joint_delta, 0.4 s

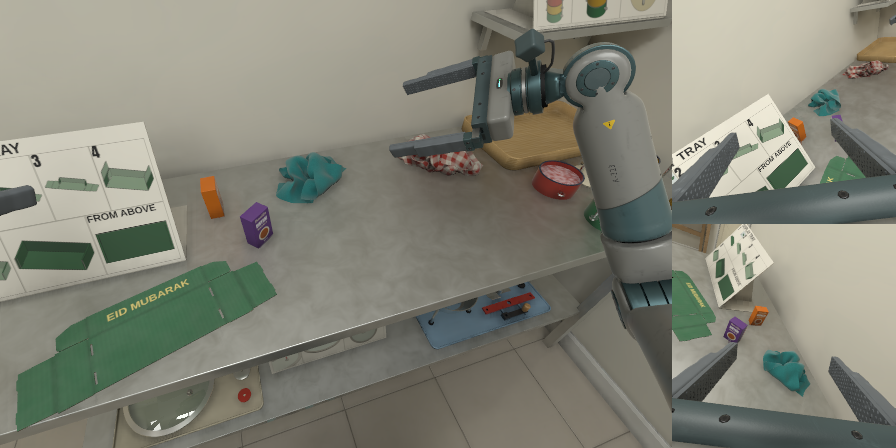R joints 51 33 -19 110 -97 78 -38, 661 -120 1172, 39 81 -43, 90 -24 37, 128. L joints -2 54 55 143 -94 84 5, 451 435 1202, 87 -30 -38, -37 -92 -10, 128. Torso joints 725. Base. Head 0 46. Camera 135 1 1451, 69 0 -72, 0 -100 0

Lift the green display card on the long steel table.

R501502501509499501507500 L499497512502508505499500 B469518520
